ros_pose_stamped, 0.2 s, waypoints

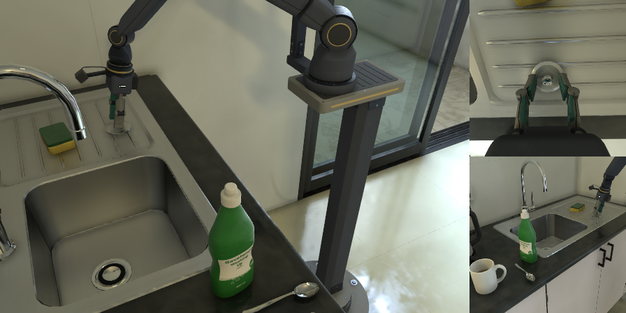R 599 -262 879, 22 0 -97, 0 -100 0, 42. Camera 742 760 1473, -35 -72 -59, -90 44 -1
pose: {position: {x: 0.5991, y: -0.2623, z: 0.8790}, orientation: {x: -0.994, y: -0.001, z: -0.112, w: 0.002}}
gripper: {position: 0.0417}

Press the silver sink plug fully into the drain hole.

pose: {position: {x: 0.5990, y: -0.2622, z: 0.8773}, orientation: {x: -0.994, y: 0.003, z: -0.112, w: 0.001}}
gripper: {position: 0.0017}
